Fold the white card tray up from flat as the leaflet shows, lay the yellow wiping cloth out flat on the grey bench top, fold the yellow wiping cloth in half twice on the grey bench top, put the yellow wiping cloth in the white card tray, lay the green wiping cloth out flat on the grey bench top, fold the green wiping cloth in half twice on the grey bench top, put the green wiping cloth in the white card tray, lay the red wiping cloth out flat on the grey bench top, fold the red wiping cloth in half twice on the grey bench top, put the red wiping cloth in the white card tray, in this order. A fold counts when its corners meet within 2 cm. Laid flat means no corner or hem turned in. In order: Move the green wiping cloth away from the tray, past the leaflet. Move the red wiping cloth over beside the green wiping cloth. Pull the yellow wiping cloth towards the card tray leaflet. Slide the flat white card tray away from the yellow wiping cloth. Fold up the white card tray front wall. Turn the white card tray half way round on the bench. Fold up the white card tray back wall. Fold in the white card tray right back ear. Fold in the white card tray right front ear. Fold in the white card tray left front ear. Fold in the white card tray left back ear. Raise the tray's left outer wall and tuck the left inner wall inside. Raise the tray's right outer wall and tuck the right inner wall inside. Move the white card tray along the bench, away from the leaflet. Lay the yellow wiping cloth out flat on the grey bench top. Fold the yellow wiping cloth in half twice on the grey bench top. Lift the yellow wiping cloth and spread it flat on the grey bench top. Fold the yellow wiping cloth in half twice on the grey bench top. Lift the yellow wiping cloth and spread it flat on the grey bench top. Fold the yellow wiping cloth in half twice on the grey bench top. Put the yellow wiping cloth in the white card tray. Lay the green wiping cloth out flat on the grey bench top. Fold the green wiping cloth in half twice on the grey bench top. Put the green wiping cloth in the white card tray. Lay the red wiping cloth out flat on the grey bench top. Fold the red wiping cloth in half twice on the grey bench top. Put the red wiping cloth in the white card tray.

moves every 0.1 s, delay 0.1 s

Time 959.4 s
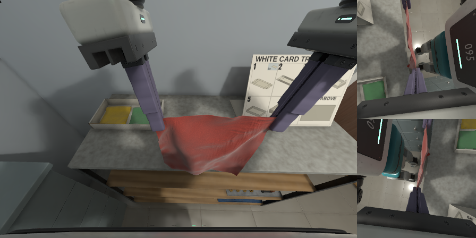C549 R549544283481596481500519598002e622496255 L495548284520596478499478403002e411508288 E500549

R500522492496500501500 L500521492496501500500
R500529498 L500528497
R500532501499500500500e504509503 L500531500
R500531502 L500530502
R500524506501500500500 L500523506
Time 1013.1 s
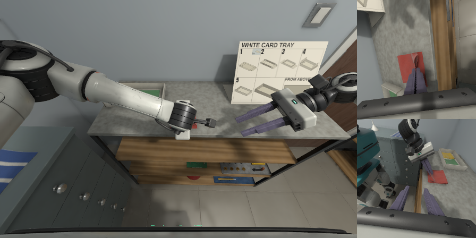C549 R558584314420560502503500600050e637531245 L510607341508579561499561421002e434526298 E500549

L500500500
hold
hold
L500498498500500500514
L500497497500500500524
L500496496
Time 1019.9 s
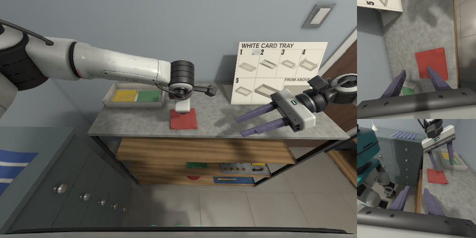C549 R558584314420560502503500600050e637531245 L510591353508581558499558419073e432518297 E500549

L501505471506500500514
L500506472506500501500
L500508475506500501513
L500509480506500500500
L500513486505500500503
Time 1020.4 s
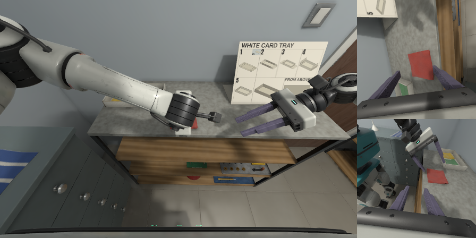C549 R558584314420560502503500600050e637531245 L510593338508574567499567426115e434517297 E500549

L500517491504500500500
L500523494504500500504
L500528495505500500500e514517503
L500529496505500500503
L500527498504500500500
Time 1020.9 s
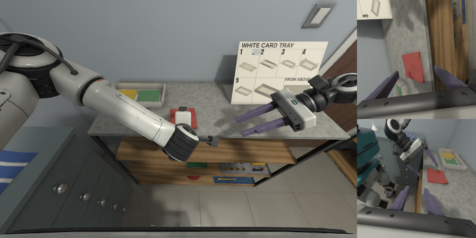C549 R558584314420560502503500600050e637531245 L510601333508568573499573432122e439524298 E500549

L500525500503500500500
L500521501
L500517503
L500514505
L500510505
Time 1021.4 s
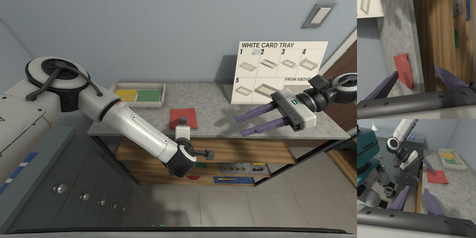C549 R558584314420560502503500600050e637531245 L510615333508563577499577437125e444534299 E500549

L500504503
L500501501
hold
hold
L500505500
L500510500
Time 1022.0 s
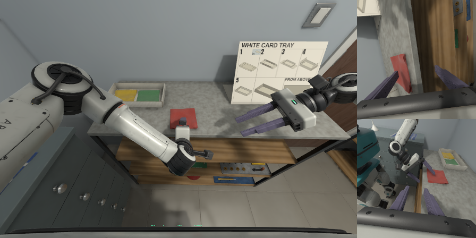C549 R558584314420560502503500600050e637531245 L510618335508563577499577437125e444535299 E500549

L500511499
L500507499
L500503500
hold
L500500499
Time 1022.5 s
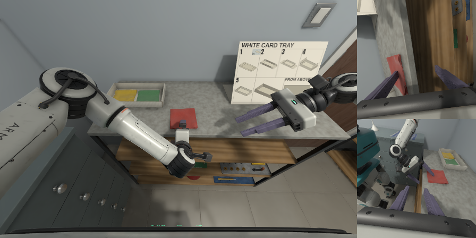C549 R558584314420560502503500600050e637531245 L510622335508563577499577437125e445538299 E500549

L499500497
L499500495
L500500493
L500500491
L500500490
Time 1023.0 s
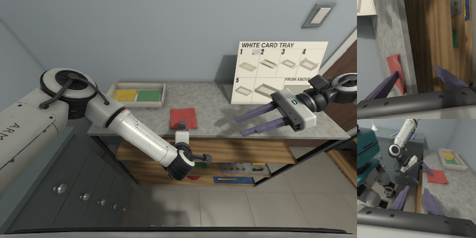C549 R558584314420560502503500600050e637531245 L510622333508563577499577436125e445538299 E500549

L501501488
L501501488
L500500492
hold
hold
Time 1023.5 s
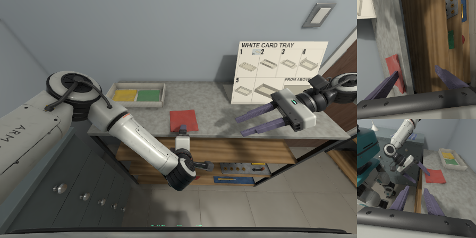C549 R558584314420560502503500600050e637531245 L510622327508563577499577437125e446540299 E500549

hold
L500495501
L500490502e499490501
L500490503
L500494505
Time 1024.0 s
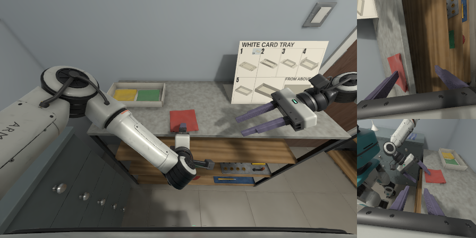C549 R558583314420560502503500600050e637531245 L510618328508563577499577437125e446537299 E500549

L500498510
L500501512
L500505508
L500508503
L501509500
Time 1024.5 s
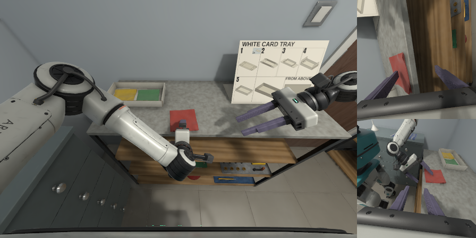C549 R558583314420560502503500600050e637531244 L510619332508563577499577437125e445535299 E500549

L501508500
hold
L500501500
L500501498
L500501497
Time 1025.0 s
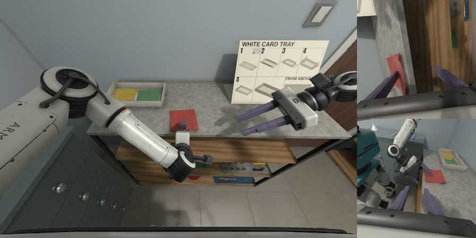C549 R558583314420560502503500600050e637531245 L510621332508563577499577437125e445538299 E500549

L500501495
L499500492
L499501490
L499501489
L500501487
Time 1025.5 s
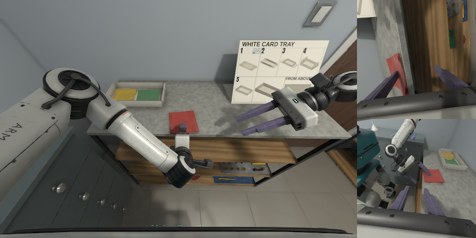C549 R558583314420560502503500600050e637531245 L510621328508563577499577437125e446538299 E500549

L500501486
L501501491
L500501497
hold
hold
L497500498
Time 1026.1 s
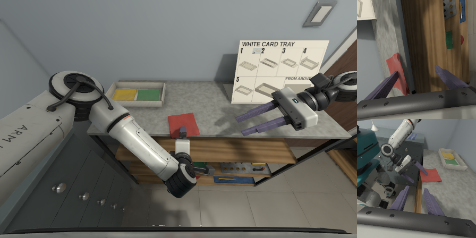C549 R558583314420560502503500600050e637531245 L510621324508563577499578437125e448540298 E500549

L495500495499502500500
L493500495500503500500
L493500495500503500500
L493501495500503500500
L494501495499503500500
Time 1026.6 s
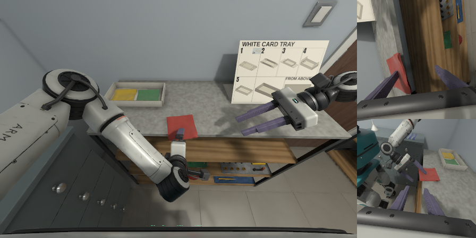C549 R558583314420560502503500600050e637531245 L508621321511563577496578437125e445539299 E500549

L494501495499502500500
L494501495500502500500
hold
hold
L500501500499500500500
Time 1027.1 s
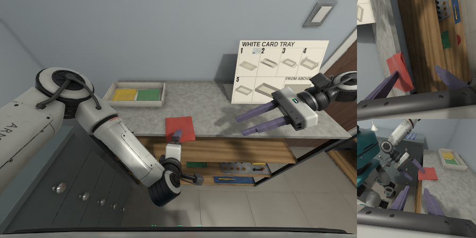C549 R558583314420560502503500600050e637531245 L505621319514563577494578437125e442538299 E500549

hold
hold
L500493502500499500492e502493500
L501485503501498500485
L502483504502498500500
L502488504503498500485
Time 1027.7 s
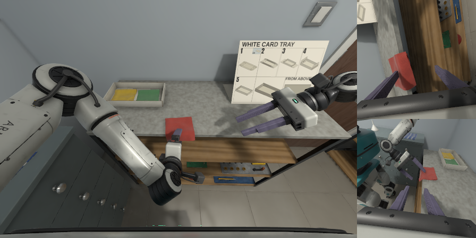C549 R558583314420560502503500600050e637531244 L505618319514562577494578438117e443536299 E500549

L502491505505498500500
L501495505506498500493
L500496505507498500500
L501496505507498499492
L501497505507498499500e512503499
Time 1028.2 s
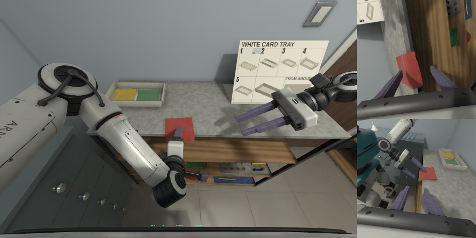C549 R558583314420560502503500600050e637531245 L506614322511555583496583445095e446536299 E500549

L500498504507498500493e516501498
L501498504507498500500
L501498505507498500495
L500498505506499500500
L500498505505500500495
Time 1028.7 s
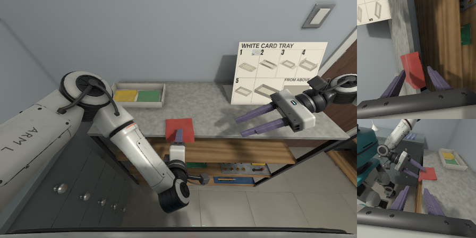C549 R558584314420560502503500600050e637531245 L506613324508544590499590456075e453540298 E500549

L500498504505500500500
L500498505505500500496
L500499505504500500500e507500499
L500499505504500500500
hold
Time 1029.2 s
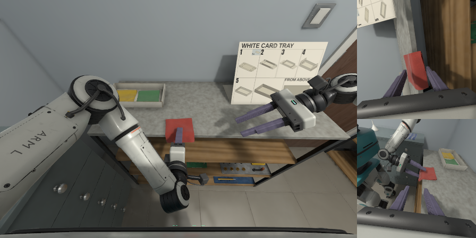C549 R558584314420560502503500600050e637531245 L506612327508535593499594465066e456541297 E500549

hold
hold
hold
hold
L500497501500500500494e502495500
L500494502500500500490
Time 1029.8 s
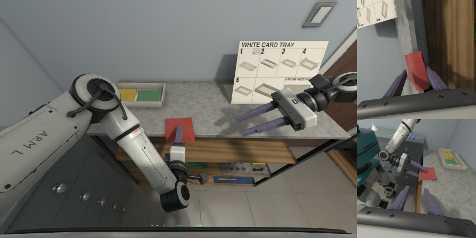C549 R558583314420560502503500600050e637531245 L506611327508533594499594467066e457541297 E500549

L500494501
L500496500500500500496
L500497499
L500497498500500500494
L500497497
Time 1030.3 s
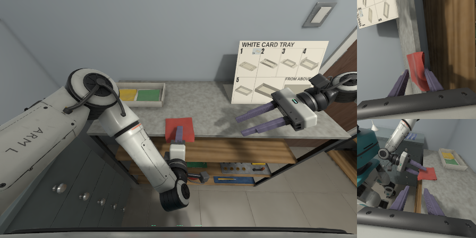C549 R558583314420560502503500600050e637531245 L506608327508533594499594467046e457538297 E500549

L500497497500500500494
L501498497
L501498497500500500495
hold
L499499498
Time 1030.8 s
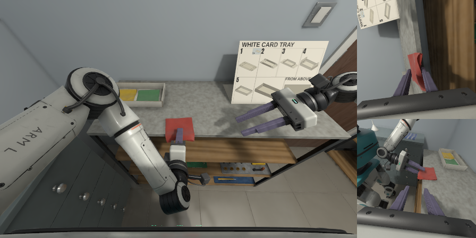C549 R558583314420560502503500600050e637531245 L506607326508533594499594467035e457537297 E500549

L499500499500500500495
hold
L500500500
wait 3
L500501498500500500492
L500501497500500500470
